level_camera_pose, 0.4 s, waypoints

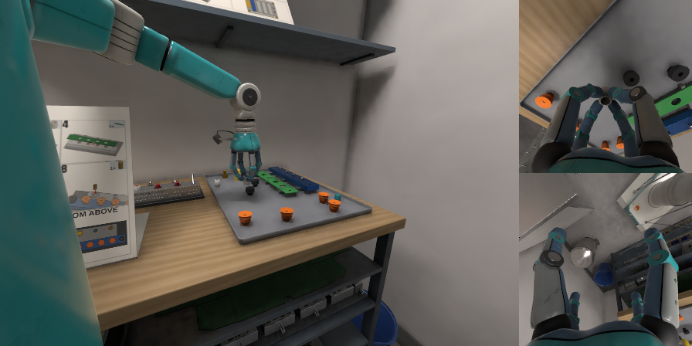R 401 72 7, 0 100 0, -64 0 77, 126, tips 0 -73 123, 72 0 123, 0 72 123, -72 0 123. L -38 158 550, 1 100 0, -47 0 88, 15, tips 0 14 122, 14 0 122, 0 -14 122, -14 0 122. Base. Head 50 15. Camera 1118, 0 26 97, 100 0 0
R600518252500600500436500577126t500500500i500500500m500500500r500500500 L490539387501600500453500588015t500500500i500500500m500500500r500500500 B500500500 E500500

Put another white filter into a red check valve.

L481529388500600500446500584000t500496498i493500497m500507497r507500497
